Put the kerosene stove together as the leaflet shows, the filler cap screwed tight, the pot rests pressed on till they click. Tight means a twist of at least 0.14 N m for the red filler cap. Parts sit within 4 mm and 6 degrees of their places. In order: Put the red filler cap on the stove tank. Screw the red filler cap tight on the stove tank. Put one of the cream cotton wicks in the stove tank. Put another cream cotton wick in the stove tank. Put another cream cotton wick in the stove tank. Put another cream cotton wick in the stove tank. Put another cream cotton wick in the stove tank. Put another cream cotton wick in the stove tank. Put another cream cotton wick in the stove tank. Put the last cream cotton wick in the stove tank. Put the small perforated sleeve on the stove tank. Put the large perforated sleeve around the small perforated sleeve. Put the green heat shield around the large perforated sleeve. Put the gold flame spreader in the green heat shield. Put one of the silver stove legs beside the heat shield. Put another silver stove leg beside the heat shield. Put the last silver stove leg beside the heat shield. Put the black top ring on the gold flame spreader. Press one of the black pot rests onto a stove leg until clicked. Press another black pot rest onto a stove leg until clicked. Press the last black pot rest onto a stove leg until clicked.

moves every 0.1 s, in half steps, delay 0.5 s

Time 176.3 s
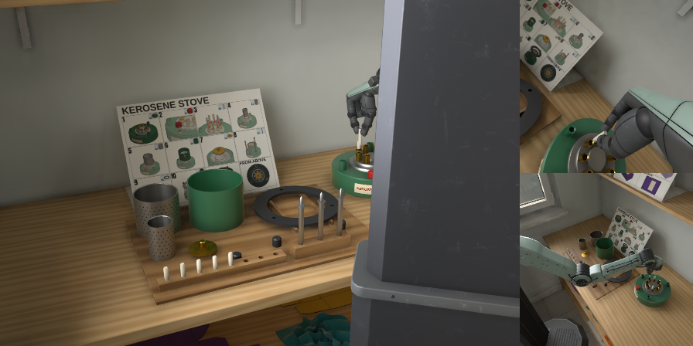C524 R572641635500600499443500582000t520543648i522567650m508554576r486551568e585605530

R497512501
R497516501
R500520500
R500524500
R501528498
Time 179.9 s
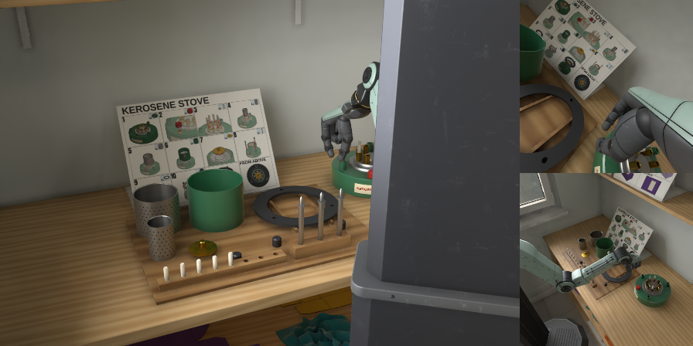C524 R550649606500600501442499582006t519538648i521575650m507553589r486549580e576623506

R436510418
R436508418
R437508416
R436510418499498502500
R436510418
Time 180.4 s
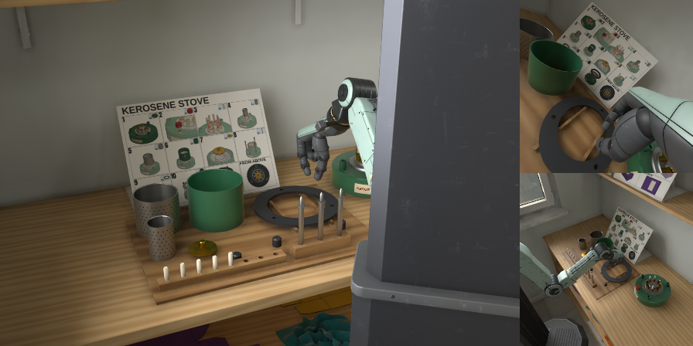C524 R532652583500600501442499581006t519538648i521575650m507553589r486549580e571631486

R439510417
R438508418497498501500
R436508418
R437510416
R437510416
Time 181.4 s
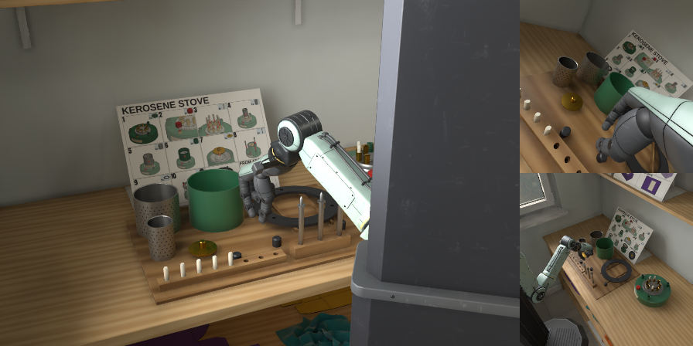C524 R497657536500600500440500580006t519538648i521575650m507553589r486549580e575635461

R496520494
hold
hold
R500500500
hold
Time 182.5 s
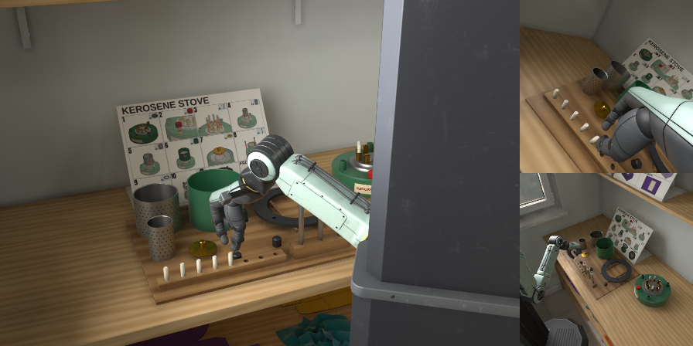C524 R484663519500600501440500580006t519538648i521575650m507553589r486549580e576635458

hold
Ri500499500
Rt500503500i500495500
Rm500500501
Rt500503501i500495500
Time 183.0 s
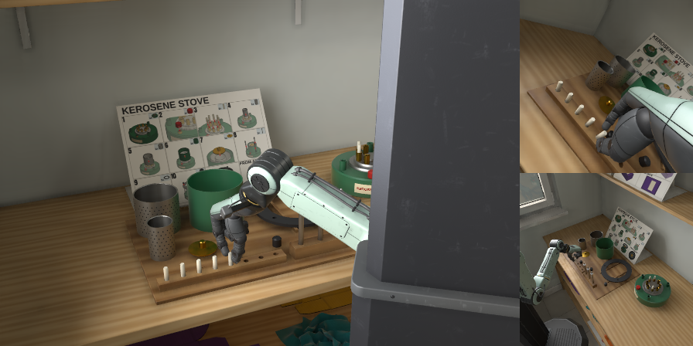C524 R484670519500600500440500580006t519538648i521575650m507553589r486549580e578635457

Rt500503500i501495500
Rt500504500i501495500
R500498500t500501500i500499500
R500480500t500504499i500496498m500500499r500500499
R502460505t501508498i501492497m501500496r500500497
R521448524t501510497i502490497r500500496
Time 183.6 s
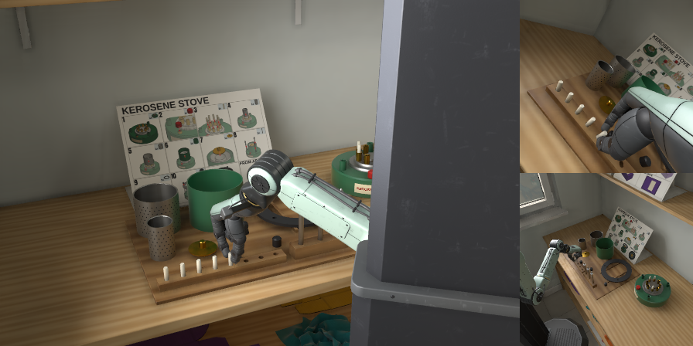C524 R484670519500600500440500580001t520541648i521570650m507553590r486549580e579635457

R540446545m500500496r500500496
R556452564t501510497i502490497m500500496r500500497
R567460575m500500496r500500497
R569466578500502500500m500500496r500501497
R569466580
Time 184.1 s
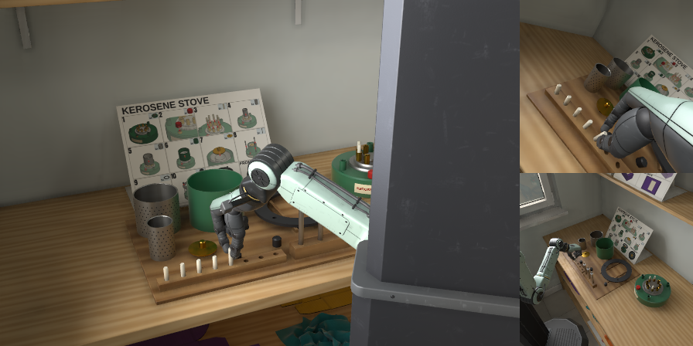C524 R484666519500600501440499580000t519542649i522568650m508553588r486549578e577635458

R569464580m500500496r500501497
R569464578
R571464579501502498500t502510497m500500497r500501497
R571466579m500501498
R569470580
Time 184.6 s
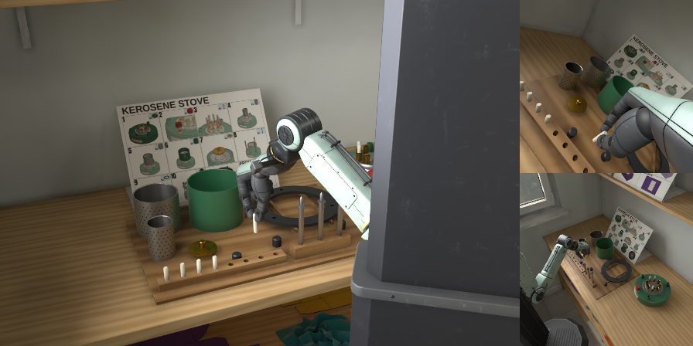C524 R499653536499600500440500580000t519543648i523567650m508553581r486549573e575635460

R571476581r500501499
R572482582501502498500
R572490583
R572496582
R572498582501502498500
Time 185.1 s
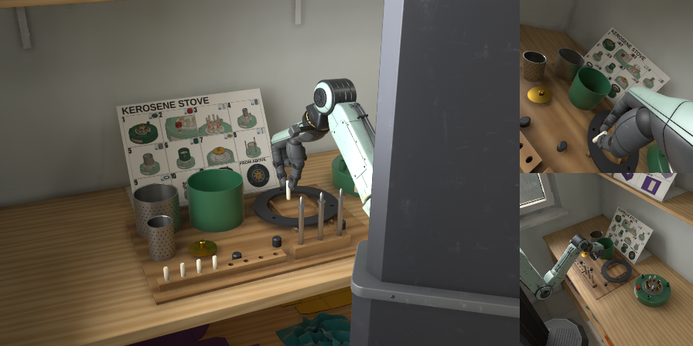C524 R519643558499600500440499580000t519544648i523567650m508553577r486551569e571634472

R574498582t504509497
R572498582
R572500583
R572500583502502501500
R574500582
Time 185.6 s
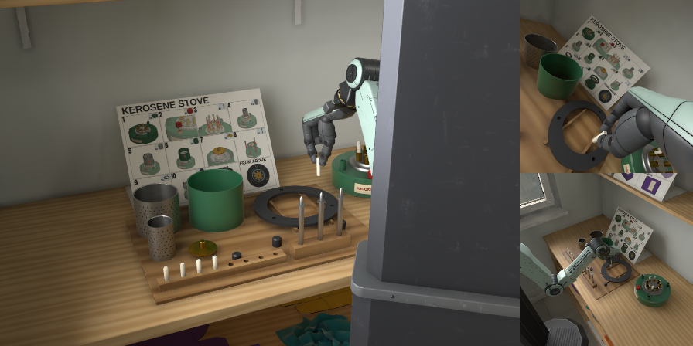C524 R539639581500600500441500581000t519544648i523567650m508554576r486552568e572630489

R574498582503502499500
R572498582
R572500583503502499500
R572500583
R572500582
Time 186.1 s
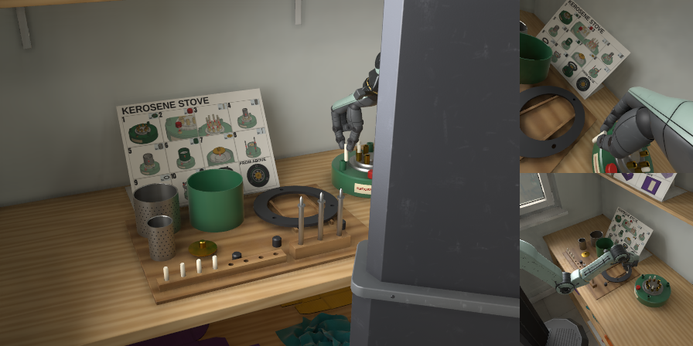C524 R559639604500600499442500581000t520543648i523567650m508554576r486552568e579622507

R564502572503502499500
R551508560
R529518536
R509524515
R499518502
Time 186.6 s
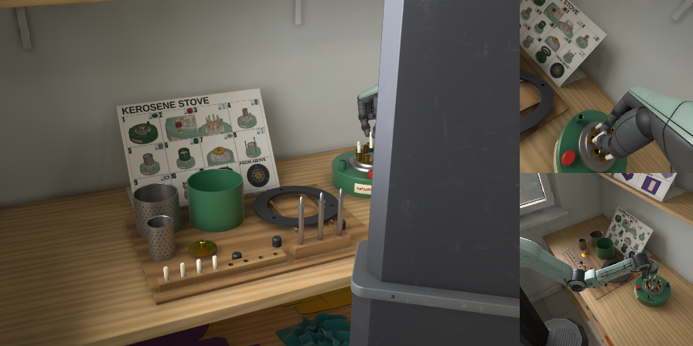C524 R580639627500600499442500582000t520543648i523567650m508554576r486552568e588609525

hold
hold
R498502499
hold
hold
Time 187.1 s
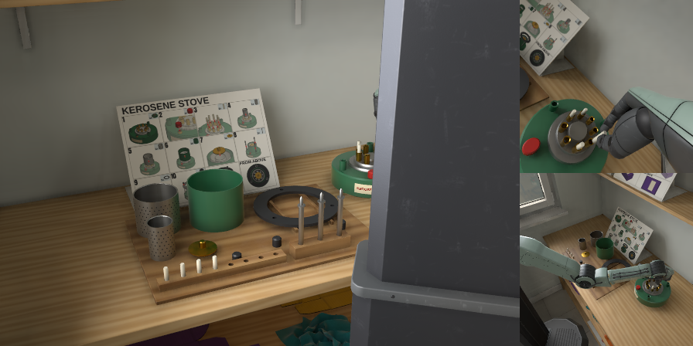C524 R592643640500600499443500582000t520543648i523567650m508554576r486552568e595597535

hold
hold
hold
R498506504501500503500
R498512504503500503500
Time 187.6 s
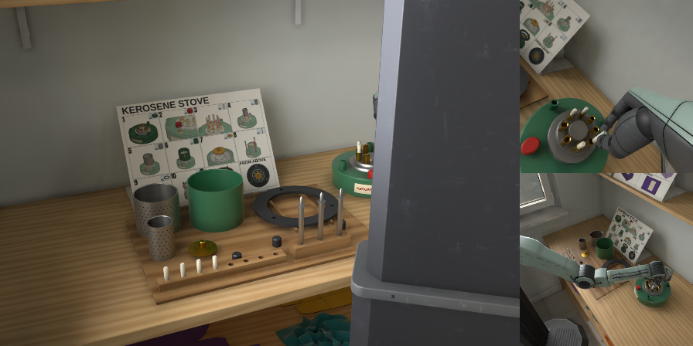C524 R591644640500600500443500582000t520543648i523567650m508554576r486552568e594598535

R499516502
R500520500
R500524500
R501526498
R501526498
R501522498
R501512498
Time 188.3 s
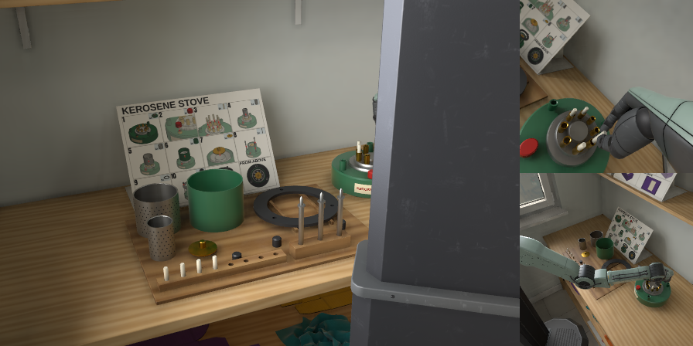C524 R591646641499600502443498582000t520543648i523567650m508554576r486552568e594599534

hold
R500500500
hold
Rt503507498i500492497
Rt501502499i500497499
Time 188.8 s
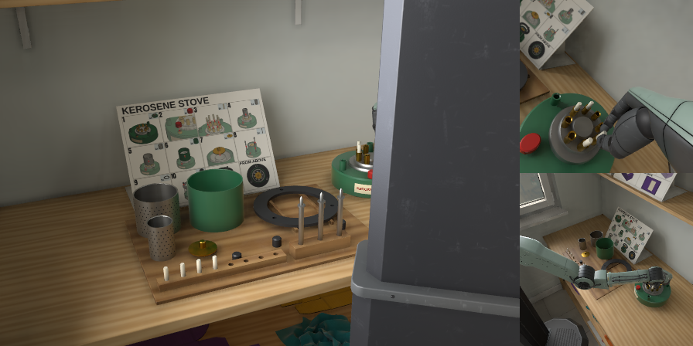C524 R591653640499600502443498582000t520543648i523567650m508554576r486552568e594599534

Rt500499500i500501500
hold
Ri500501500
Rt500499500i500501500
Rt500497500i500503500
Rt500496500i500504500
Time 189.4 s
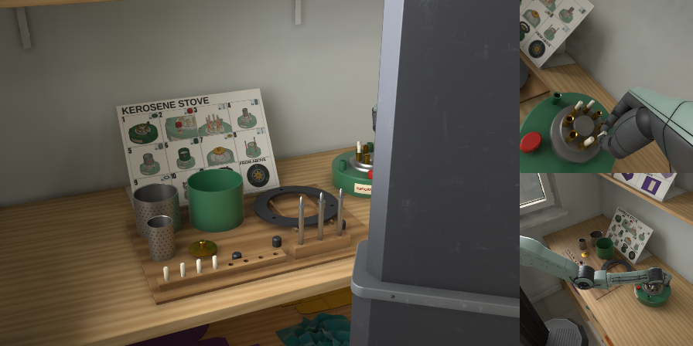C524 R591653640499600502443498582000t520542648i522567650m508554576r486552568e594600533

Ri499504500m500500502r500499502
Rt500499500i499503500m500498505r500498506
R500496500m500496507r500499506
R500478500m500500506r500499507
R497460497m500500504r500499506
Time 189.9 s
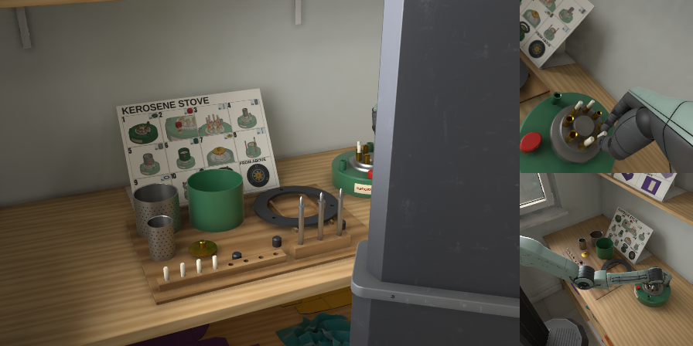C524 R591653640499600502443498582002t520540648i522570650m508554576r486552568e594600533

R479452478m500500503r500499505
R461454458m500499504
R448458442500498500500m500500503
R440462434m500501502
R434472430497498501500m500501502
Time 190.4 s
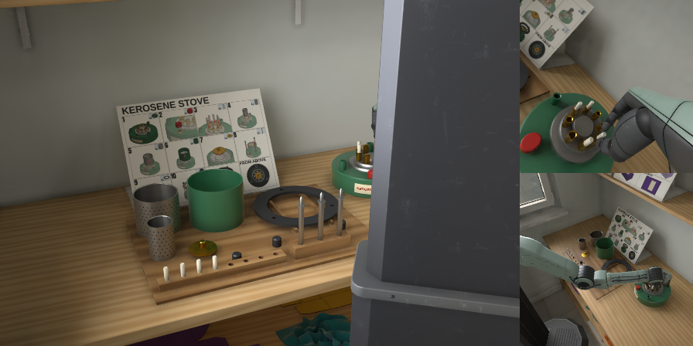C524 R591651640499600502443498582006t520538648i521574650m508551583r486550575e594600533

R429482425
R424490421496496500500
R423498419
R423502419
R425502419498498499500
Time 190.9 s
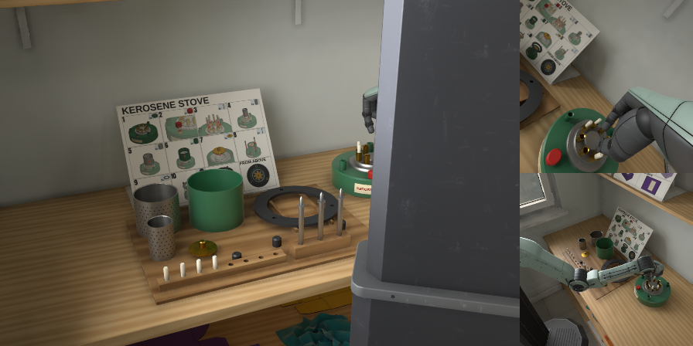C524 R580639629499600503443497582006t520538648i521574650m508552588r486549579e589610524

R425502419498496499500
R425502419497496501500
R425502419
R423500419497498501500
R425502419
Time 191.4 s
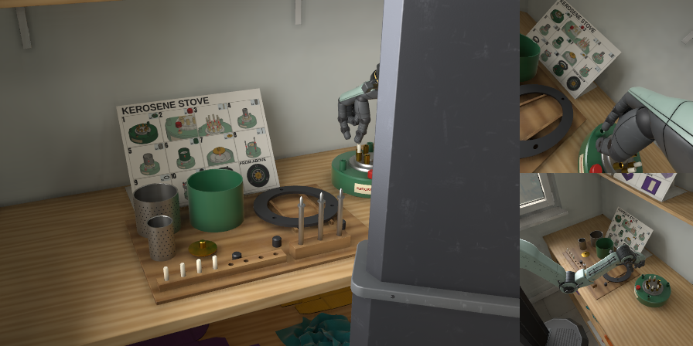C524 R560636607499600502441498581006t520538648i521574650m508552590r486549579e579621509

R425502419497496501500
R425506419
R426510422498498499500
R428516423498498499500
R428522423
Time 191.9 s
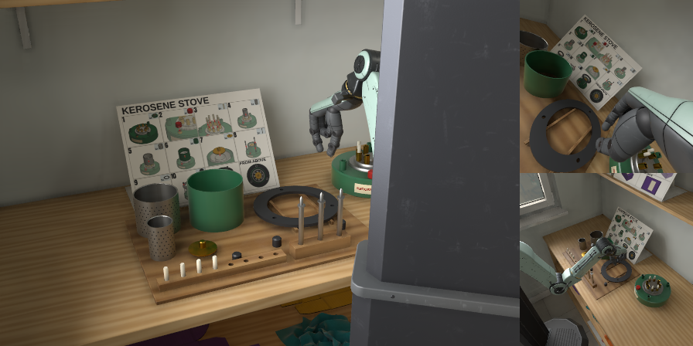C524 R540636585499600502440498580006t520538648i521574650m508552590r486549580e572629493

R429528421499496502500
R430532424
R432534424497496501500
R431534426
R429534425
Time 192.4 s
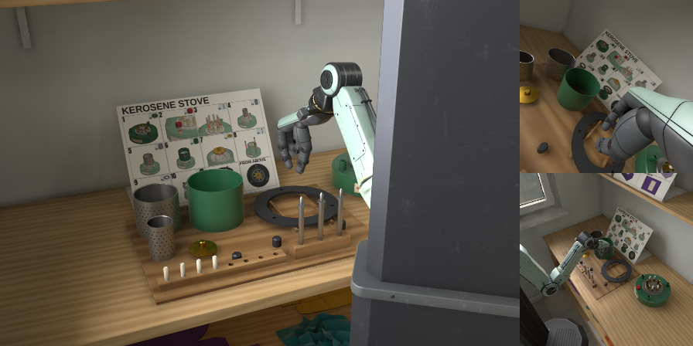C524 R519638563500600501438499579006t520538648i521574650m508552590r486549579e569633478

R430534424499498502500
R430534424
R429532425499496502500
R436532430
R446532441
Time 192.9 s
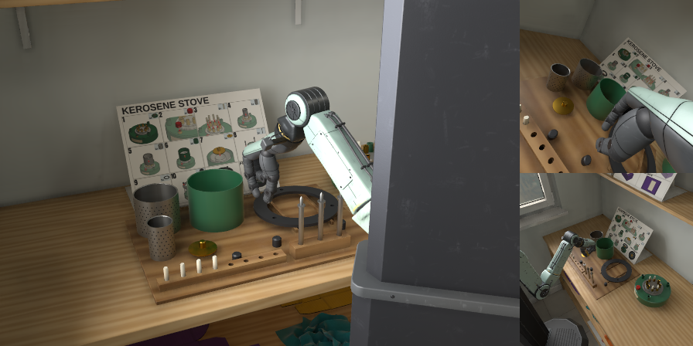C524 R500647542500600500436500577006t520538648i521574650m508552590r486549580e570634466

R465532460
R483530482
R495522496
hold
hold
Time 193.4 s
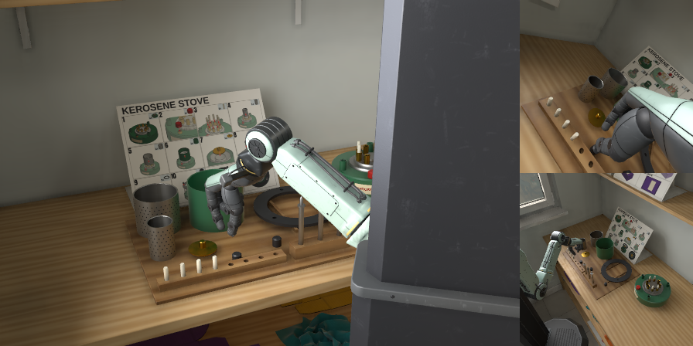C524 R480656521500600501435500576006t520538648i521574650m508552590r486549580e571635462

hold
hold
hold
R503500499
hold
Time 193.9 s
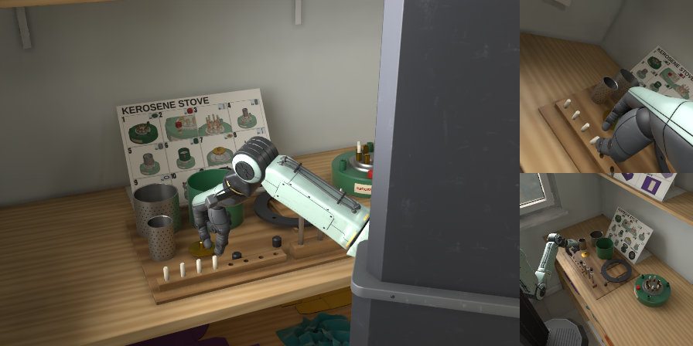C524 R475663516500600500435500576006t520538648i521574650m508552590r486549580e571635461

R502498501
hold
hold
R501518498
R501536498
R501536498
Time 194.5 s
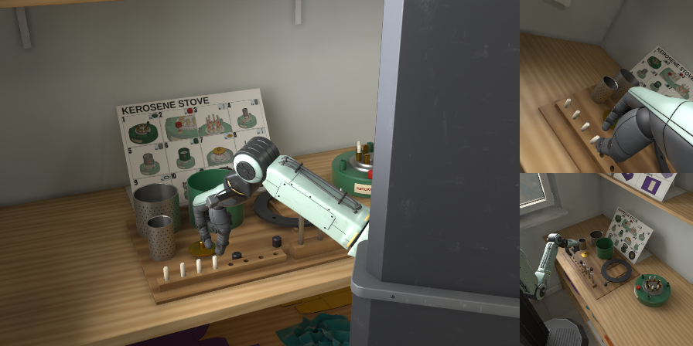C524 R475663516499600500435500576006t520538648i521574650m508552590r486549579e572635460

R500526500
R500516500
hold
hold
Ri500497500
